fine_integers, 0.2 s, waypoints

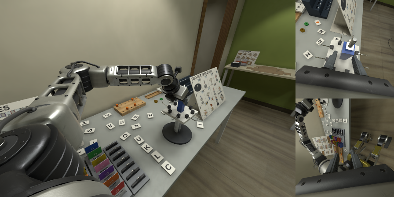R 304 -107 1132, -17 68 -71, 18 -68 -71, 36. L 551 330 986, 65 0 -76, 1 -100 0, 46. Base. Head 48 29. Camera 101 68 1273, 58 65 -49, 74 -67 0
30416,-10736,113163,-23412,-2983,1196,3589,55125,33008,98587,-29431,-72,-10916,4642,0,0,0,8395,5070

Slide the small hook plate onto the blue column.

30415,-10737,113164,-23397,-2973,1176,3589,53171,33717,101041,-29560,-142,-10556,4642,18,-1,0,8394,5070
